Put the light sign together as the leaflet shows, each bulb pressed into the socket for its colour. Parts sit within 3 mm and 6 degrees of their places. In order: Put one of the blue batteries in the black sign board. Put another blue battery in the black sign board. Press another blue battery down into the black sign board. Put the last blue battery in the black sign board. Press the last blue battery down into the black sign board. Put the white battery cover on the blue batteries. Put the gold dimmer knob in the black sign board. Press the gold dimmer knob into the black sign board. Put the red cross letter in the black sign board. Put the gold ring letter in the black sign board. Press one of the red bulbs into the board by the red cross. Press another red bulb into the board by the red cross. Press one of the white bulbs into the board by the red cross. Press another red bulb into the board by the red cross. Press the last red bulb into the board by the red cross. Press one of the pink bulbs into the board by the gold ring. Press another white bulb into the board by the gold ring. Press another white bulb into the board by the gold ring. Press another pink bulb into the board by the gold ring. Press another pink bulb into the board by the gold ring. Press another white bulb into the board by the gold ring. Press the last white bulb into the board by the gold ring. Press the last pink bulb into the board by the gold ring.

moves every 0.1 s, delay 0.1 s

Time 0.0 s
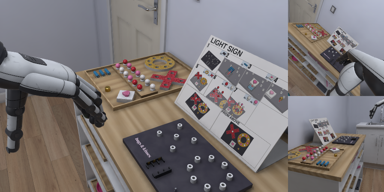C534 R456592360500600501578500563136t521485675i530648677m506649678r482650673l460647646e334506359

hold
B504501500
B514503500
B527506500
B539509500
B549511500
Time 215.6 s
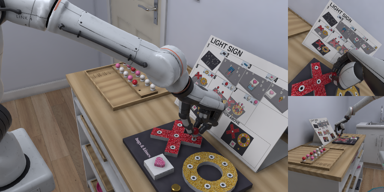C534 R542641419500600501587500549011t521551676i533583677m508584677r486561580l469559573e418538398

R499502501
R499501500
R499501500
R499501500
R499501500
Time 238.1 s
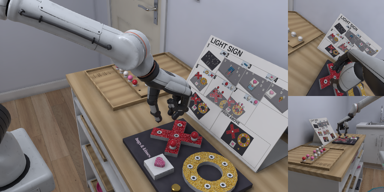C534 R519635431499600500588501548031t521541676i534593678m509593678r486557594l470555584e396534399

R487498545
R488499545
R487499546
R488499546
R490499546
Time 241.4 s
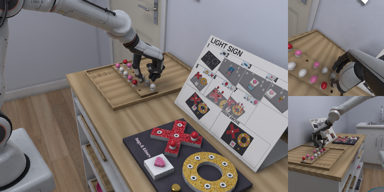C534 R504647510499600501587500549031t521541676i534593678m509593678r486557594l470555584e412539421

R500505499
R500504499
hold
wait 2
Rt500503500i500496500m500496500
Rt500504500i500495500m500495500
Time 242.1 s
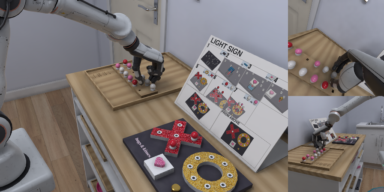C534 R504649510499600501587500549031t521541676i534593678m509593678r486557594l470555584e413540422

Rt500504500i500495500m500495500
Rt500503500i500495500m500495500
Rt500503500i500495500m500495500
Rt500503500i500495500m500495500
Rt500504501i500499500m500500499
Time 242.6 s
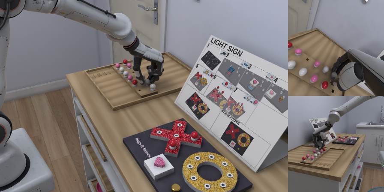C534 R504649510499600501587500549018t521546676i534585678m509585678r486557594l470555584e413540422

Rt501505499i499497499m500497499r500500499
Rt501513496i499493498m500493497r500500496l500501497
Rt502517494i498490497m499490496l501501496
Rt501513495i499492497m499492496r500500496
Rt501515496i498491497m499491497r500500496l501501496
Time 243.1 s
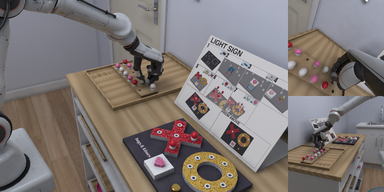C534 R504649510499600501587500549014t522548676i534583678m509584678r486557591l470556582e413540422

Rr500500496
Rt501515496r500501496l500501497
Rr500501496l500501497
R499499498
R499497498r499501496l500501497
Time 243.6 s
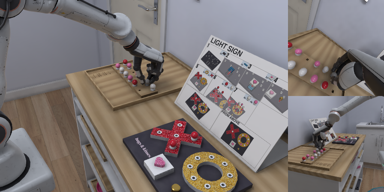C534 R504649510499600501587500549013t521548676i534583678m508583678r486558585l470558577e413540422

R499495499i499491497l500501497
R499494499t501518494i498489496m500491496r499501497
R499493499t501519494m500490496r500502498
R499493499l500500499
R499493499t501520493i498489496r500502499
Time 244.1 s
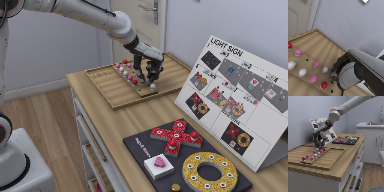C534 R504647510499600501587500549013t521549676i534582678m508583678r486559580l469559573e412539421

R500493499
R500493500m500490495
R500493499
R500493499
R500493499
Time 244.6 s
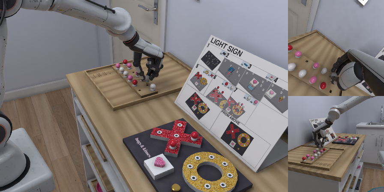C534 R504644510499600501587500548012t521549676i534582678m509583678r486561579l469559572e411539421

R500493500
R499493500
R499493499
R499494499
R500496499
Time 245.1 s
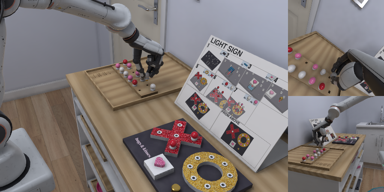C534 R504640511499600501587500549012t521549676i534582678m509583678r486561579l469559572e411539420

hold
hold
hold
R501492492
R503486482
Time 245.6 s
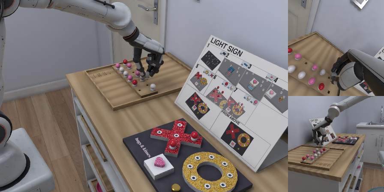C534 R504639510499600500587500549012t521549676i534582678m509583678r486561579l469559572e410539420

R504484470t502521493m499489495
R505486460
R504487455
R501489453
R501491453
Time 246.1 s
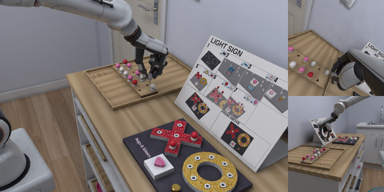C534 R507632491500600501587500549012t521549676i534582678m509583678r486561579l469559572e404535410

R503492452
R506494452
R509497453
R513499455
R516500456
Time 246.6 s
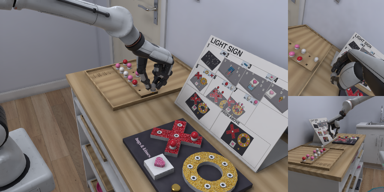C534 R510629466500600502587500549012t521549676i534582678m509583678r486561579l469559572e395534401

R518501457
R519501457
R519502457
R519503457
R518504457
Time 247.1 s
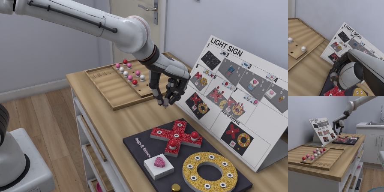C534 R521630442499600501587500549012t521549676i534582678m509583678r486561579l469559572e397534400

R516507457
R512512465
R508517474
R503518485
R500515494
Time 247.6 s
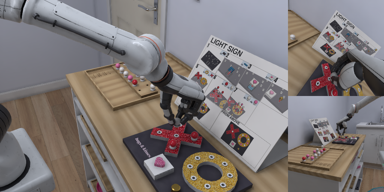C534 R528637424499600501587500549012t521549676i534582678m509583678r486561579l469559572e404535399

R499508498
Rt502515496i498492498m500492497
hold
hold
hold
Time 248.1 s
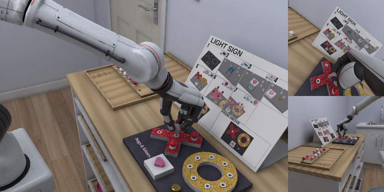C534 R528640423499600501587500549012t521549676i534582678m509583678r486561579l469559572e406535398

hold
R499499501
hold
R500500501
hold
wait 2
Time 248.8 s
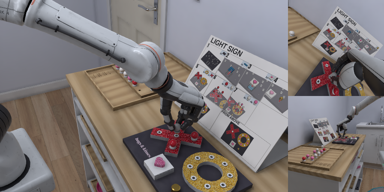C534 R528640423499600501587500549012t521549676i534582678m509583678r486561579l469559572e406535399

R499500500
R499502500
R499503500
R500503500
R500503500
R499503500
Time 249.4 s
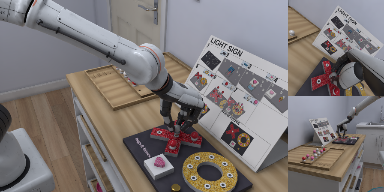C534 R528642423499600501587500549012t521549676i534582678m509583678r486561579l469559572e407535399

R499502500
R499502500
R499502500
R499502500
hold
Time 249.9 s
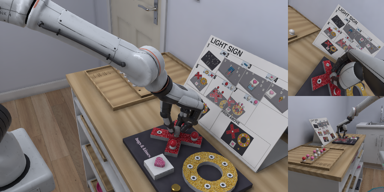C534 R528643423499600501587500549012t521549676i534582678m509583678r486561579l469559572e407535399

R499502500t502516495i498491497
Rt502518494i497490496m500490496
Rt502521493i497489496m500489495
Ri497488496
Rm499489495
hold
R499502500t503527490i497486495m499487494
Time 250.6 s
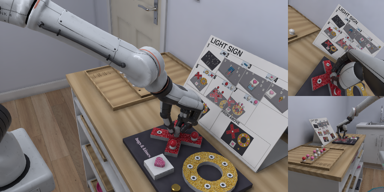C534 R528643423499600501587500549012t521549676i534582678m509582678r486561579l469559572e407535399

Rt503528489i497485494m499486493
R499502499
R499502499
R499503500
hold
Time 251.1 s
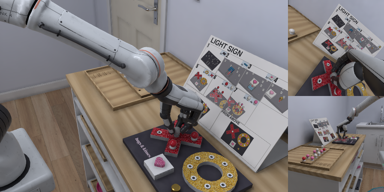C534 R528644423499600501587500549011t521549676i534582678m508582678r486561579l469559572e408535399

hold
R499501499
R499500499
R499501499
R498500499
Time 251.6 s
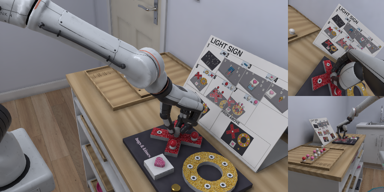C534 R528644423499600501587500549011t521549676i534582678m508582678r486561579l469559572e408535399

R498499500
R499500501
R499502500
R499503500
hold
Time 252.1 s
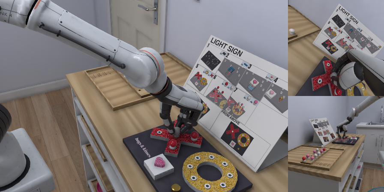C534 R528644423500600501587500549011t521549676i534582678m508582678r486561579l469559572e407535399

hold
R499502500
R500501501
R500502501
hold
R499503500
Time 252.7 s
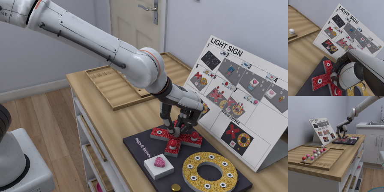C534 R528644424499600501587500549011t521549676i534581678m508582678r486561579l469559572e408535399

hold
R500503500
R501502499
R500501499
R499502500
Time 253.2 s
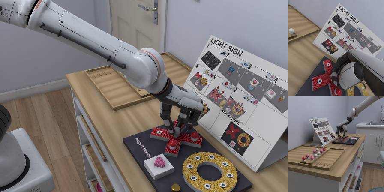C534 R528644423499600501587500549011t521549676i534581678m508582678r486561579l469559572e408535399

hold
R499503500
hold
R499504500
hold
R500505500500500501500
R500506500
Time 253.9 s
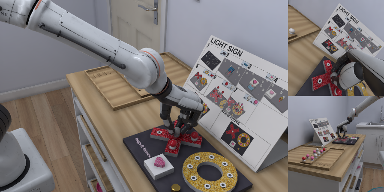C534 R528644423499600501587500549011t521549676i534581678m508582678r486561579l469559572e408535399

hold
R499504500500500501500
R499505500
R499505500499500501500
R499506500
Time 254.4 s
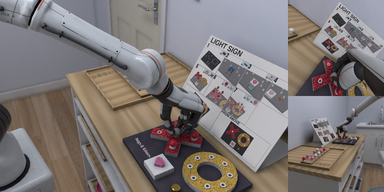C534 R528645423498600501587501549011t521549676i534581678m508582678r486561579l469559572e409535399

R499507500500500501500
hold
hold
R498507500
hold
R500500500500500500500
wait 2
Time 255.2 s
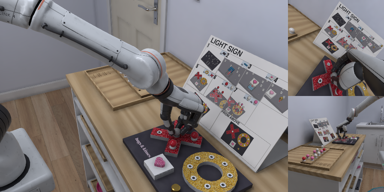C534 R528645424498600500588502548011t521549676i534581678m508582677r486561579l469559572e409536399

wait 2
R500498500t501516495i498492497m500493497
R500495500t500501500i500499500m500499500
R501494500t500499500i500501500m500501500
R501492500t500499500i500501500m500501500
R500491500t500499500i500502500m500502500
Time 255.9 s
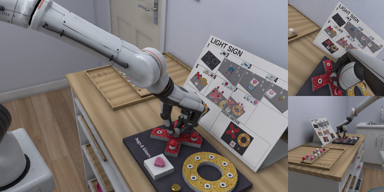C534 R529644424497600500588502548014t521547676i534582678m508583678r486561579l469559572e409535399

R499491500t500498500i500503500m500503500
R499490500t500493500i500509500m500508500r500498505l501498504
R499490500t500494500m501508500
R499493499i500506500r500496506l501497508
Rr500498507l500499505
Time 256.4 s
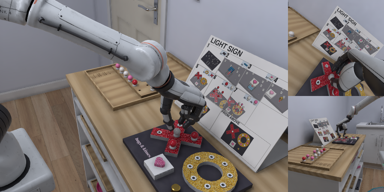C534 R529639424498600500588502548027t521542676i534590678m508590678r486559583l469557575e407535399

Rr500499506l500500505
Rr500501505l501500502
R499499502r500500503l501500502
R496495508r500500503l500500502
R492492517l500500502
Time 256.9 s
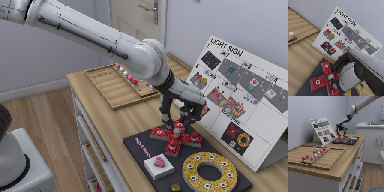C534 R529639424498600500588502548031t521540676i534592678m509592678r486557592l470556582e407535399

R486492528500502500500l500499502
R482493537500504500500
R481495542500506500500
R483495543500507499500
R483497542500507499500
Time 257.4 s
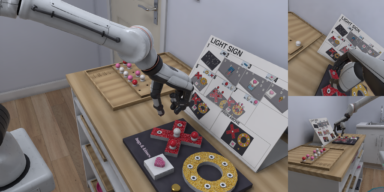C534 R521635440498600500590502543031t521540676i534592678m509592678r486557594l469555585e399534400

R482497543501507500500
R481499543501507500500
R481500543500507500500
R482499542500507500500
R482499542501507500500
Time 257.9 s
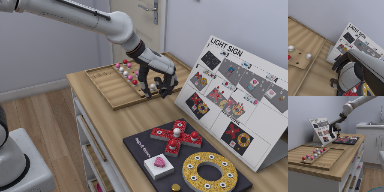C534 R511634463499600500595501530031t521540676i534592678m509592678r486557594l469555585e396534402

R482500542501507500500
R481501543501507500500
R480502543501507500500
R480505542501507500500
R480507541500506500500
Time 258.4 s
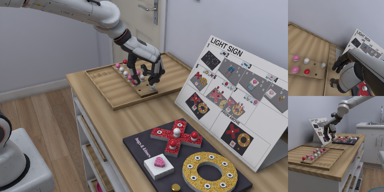C534 R501635487500600501599500516031t521540676i534592678m509592678r486557594l469555585e400535408

R481509540500504500500
R484511535
R488513526501501501500
R493513515
R497513507
